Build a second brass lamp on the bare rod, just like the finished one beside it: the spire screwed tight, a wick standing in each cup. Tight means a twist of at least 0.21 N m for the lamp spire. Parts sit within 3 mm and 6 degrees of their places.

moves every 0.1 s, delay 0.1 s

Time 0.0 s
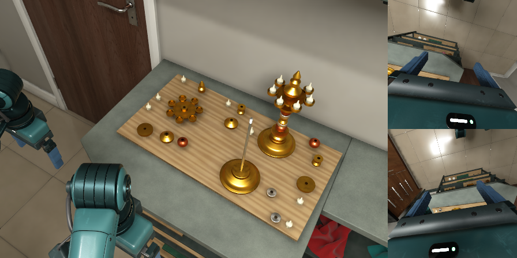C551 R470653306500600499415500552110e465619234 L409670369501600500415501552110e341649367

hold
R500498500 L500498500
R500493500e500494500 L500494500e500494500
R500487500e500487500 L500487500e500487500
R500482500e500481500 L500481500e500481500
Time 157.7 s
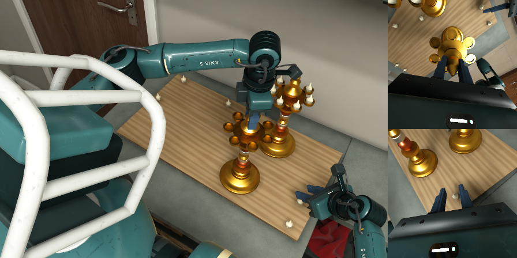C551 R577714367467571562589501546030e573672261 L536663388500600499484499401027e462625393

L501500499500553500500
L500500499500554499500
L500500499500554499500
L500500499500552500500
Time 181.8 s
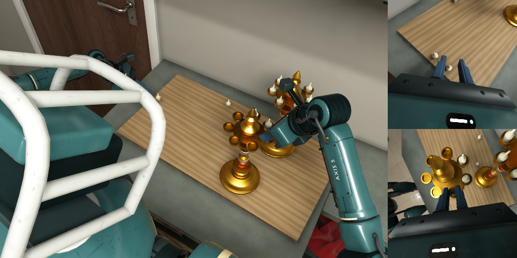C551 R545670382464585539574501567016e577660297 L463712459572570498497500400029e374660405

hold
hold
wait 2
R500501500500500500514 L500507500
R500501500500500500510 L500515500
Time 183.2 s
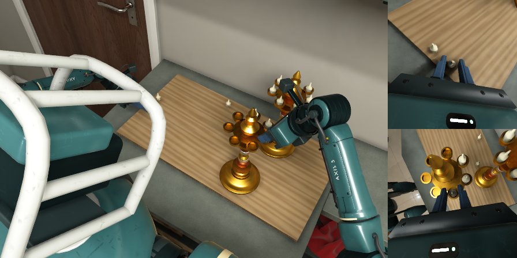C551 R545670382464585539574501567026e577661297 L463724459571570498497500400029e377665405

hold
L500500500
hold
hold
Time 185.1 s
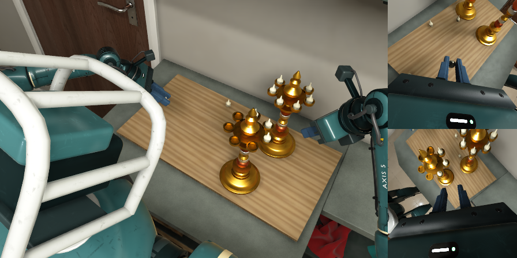C551 R566649369474585546589501546026e582650286 L485689431571570498497500400016e375652408

R502499499500501500500 L530474461e520492510
L531474461e524490511
L530474462e528490511
R500500500 L530474462e530490511
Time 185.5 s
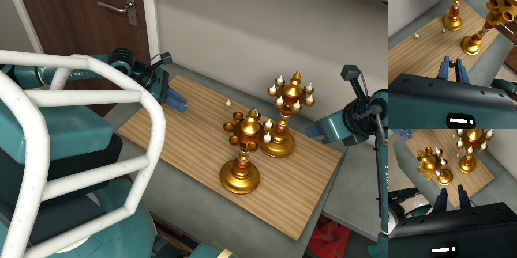C551 R567648369475585547589501545026e582649286 L498678414571570498497500400016e386648412

L530475462
L531474461
L531474462
L532475462
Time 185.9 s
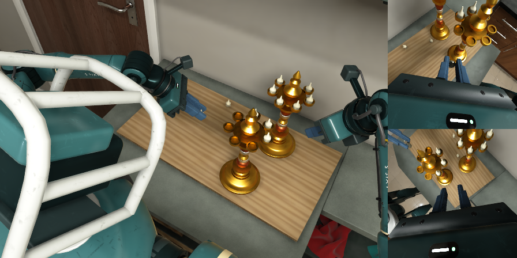C551 R567648369475585546589501546026e582649286 L511667397571570498497500400016e402643416

L534477463
L536479465
L540485470
L541493475e547488490
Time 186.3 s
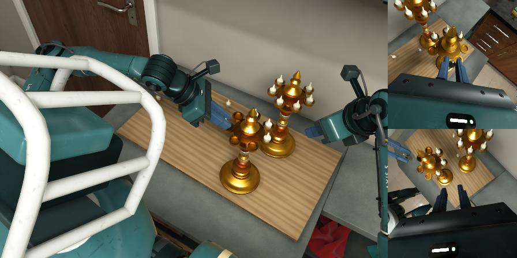C551 R567648369475585546589501546026e582649286 L525658382571571497497500400016e424637415

L532507483
L521517491
L509521497
L503518500
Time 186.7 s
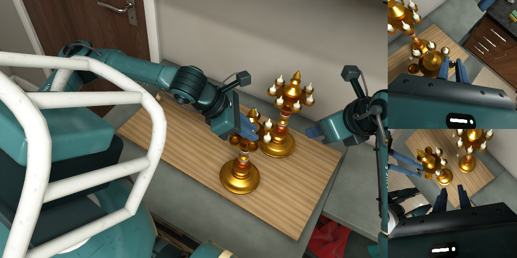C551 R567648369475585546589501546026e582649286 L538661375571570497497500400016e434638412

L500515500
L499513500
hold
hold
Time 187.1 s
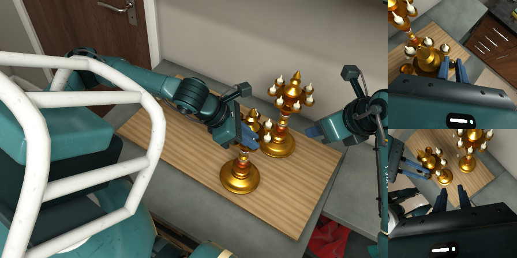C551 R567648369475585546589501546026e582649286 L538668375571570497497500400016e433641412

L500500500
hold
L500500500500500500515
L500500500500500500510
hold
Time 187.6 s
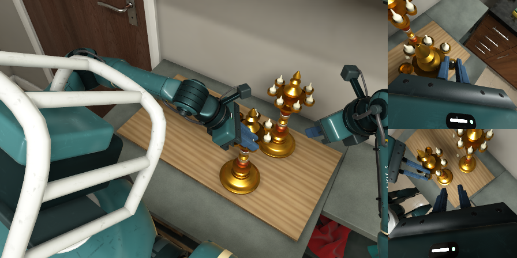C551 R567648369475585546589501546026e582649286 L538668375571570497497500400022e433641412

hold
L500498500
L497489500
L493480502
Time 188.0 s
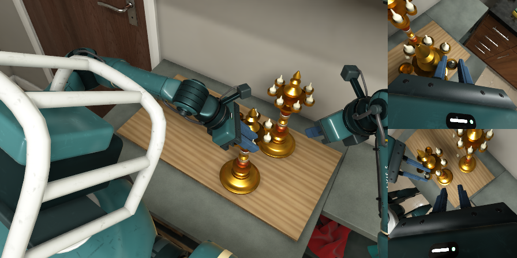C551 R567648369475585546589501546026e582649286 L538667375571570497497500400026e433640412

L485479508
L478483515
L469490524500499500500
L464498532500498500500
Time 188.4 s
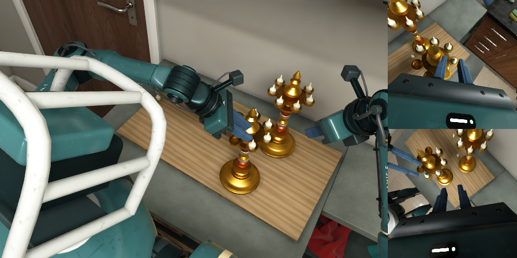C551 R567648369475585547589501546026e582649286 L530659380571570498497500400026e423637415

L467507538500497500500
L476514542500496500500e463508502
L490522543500494500500
L501528543500492501505
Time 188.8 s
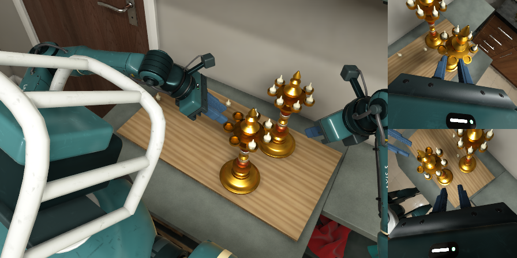C551 R567648369475585546589501546026e582649286 L518662397572570502502500400026e408641416

L508532543500491501500
L510532543500491500500
L511532542500491500497
L511531541500491500500
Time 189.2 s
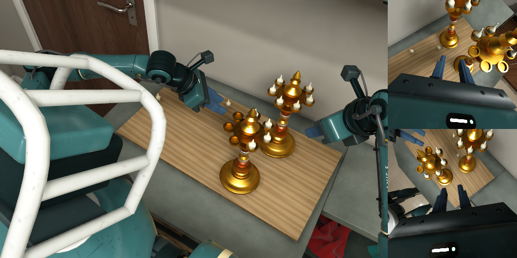C551 R567648369475585546589501546026e582649286 L522677418570570511517499401031e409648416

L511532541500492500500
L510532542500492499500
L510532542501491499500e514512497
L511532542501491500500e519511496
